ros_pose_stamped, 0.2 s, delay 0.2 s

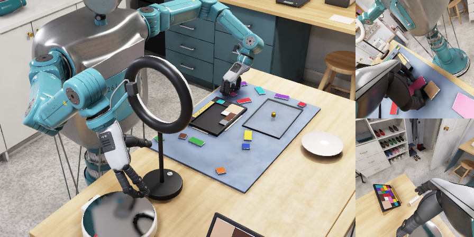R 631 -432 328, 25 61 -75, 50 -75 -44, 96, tips 15 -12 123, 21 106 124, 4 106 125. L 364 394 9, 0 0 -100, 16 99 0, 13, tips 17 -26 106, 18 -64 107, 7 -43 73. Base. Camera 1172 -1025 1010, -50 66 -57, 80 60 -1
right_pose: {position: {x: 0.6314, y: -0.4320, z: 0.3284}, orientation: {x: -0.913, y: -0.209, z: -0.202, w: 0.286}}
right_gripper: {position: 0.0960}
right_thumb: {thumb_x: 0.0150, thumb_y: -0.0119, thumb_z: 0.1231}
right_index: {index_x: 0.0212, index_y: 0.1056, index_z: 0.1242}
right_middle: {middle_x: 0.0040, middle_y: 0.1062, middle_z: 0.1253}
left_pose: {position: {x: 0.3641, y: 0.3936, z: 0.0091}, orientation: {x: 0.082, y: 0.997, z: 0.000, w: 0.001}}
left_gripper: {position: 0.0131}
left_thumb: {thumb_x: 0.0170, thumb_y: -0.0257, thumb_z: 0.1061}
left_index: {index_x: 0.0177, index_y: -0.0642, index_z: 0.1075}
left_middle: {middle_x: 0.0067, middle_y: -0.0434, middle_z: 0.0734}
base: {forward: 0.0000, left: 0.0000, turn_left: 0.000}

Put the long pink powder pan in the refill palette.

right_pose: {position: {x: 0.6312, y: -0.4321, z: 0.3286}, orientation: {x: -0.913, y: -0.209, z: -0.202, w: 0.286}}
left_pose: {position: {x: 0.3666, y: 0.3848, z: 0.0373}, orientation: {x: 0.143, y: 0.990, z: 0.001, w: -0.008}}
left_gripper: {position: 0.0000}
left_thumb: {thumb_x: 0.0171, thumb_y: -0.0306, thumb_z: 0.1049}
left_index: {index_x: 0.0181, index_y: -0.0581, index_z: 0.1059}
left_middle: {middle_x: 0.0067, middle_y: -0.0434, middle_z: 0.0692}
